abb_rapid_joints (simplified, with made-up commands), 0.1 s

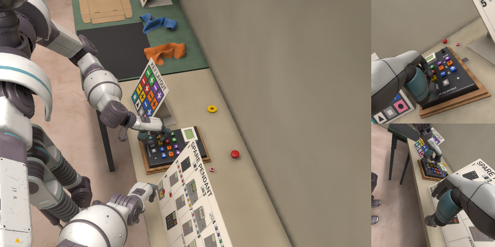R joints 31 90 -73 133 49 -16 3, 309 -293 877, 4 5 -100, 58 81 6, 70, tips 21 13 153, 30 103 155, 6 104 155. L joints 30 37 -76 127 -16 -89 83, 425 31 829, 19 1 -98, -98 -9 -19, 9, tips 24 -37 131, 26 -80 136, 8 -54 93. Torso joints 569. Base. Camera 275 -1005 2094, 17 65 -74, 97 -24 1
T_ROB_R: MoveAbsJ [30.7,89.8,-73.2,133.5,49.2,-16.4,2.8], v10, fine, tool0;
T_ROB_R: g_MoveTo 69.9;
T_ROB_R: Set_thumb [21.3,13.1,153.3];
T_ROB_R: Set_index [29.8,103.3,154.9];
T_ROB_R: Set_middle [5.8,103.6,154.5];
T_ROB_L: MoveAbsJ [30.3,37.0,-75.6,126.9,-15.6,-89.5,83.0], v10, fine, tool0;
T_ROB_L: g_MoveTo 9.4;
T_ROB_L: Set_thumb [23.8,-37.5,131.5];
T_ROB_L: Set_index [26.4,-80.2,135.8];
T_ROB_L: Set_middle [8.3,-54.3,92.7];
Set_torso [569.2];
Set_base [0.0,0.0,0.0];

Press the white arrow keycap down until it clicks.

T_ROB_R: MoveAbsJ [30.8,89.7,-73.1,133.4,49.6,-16.5,2.5], v20, fine, tool0;
T_ROB_R: Set_thumb [21.4,12.8,153.3];
T_ROB_R: Set_index [29.8,103.5,154.9];
T_ROB_R: Set_middle [5.8,104.0,154.5];
T_ROB_L: MoveAbsJ [30.1,37.0,-75.8,126.0,-16.3,-88.8,83.3], v60, fine, tool0;
T_ROB_L: g_MoveTo 11.6;
T_ROB_L: Set_thumb [24.4,-35.8,133.7];
T_ROB_L: Set_index [26.5,-80.2,135.8];
T_ROB_L: Set_middle [8.3,-54.8,92.2];
Set_base [0.1,0.0,0.0];
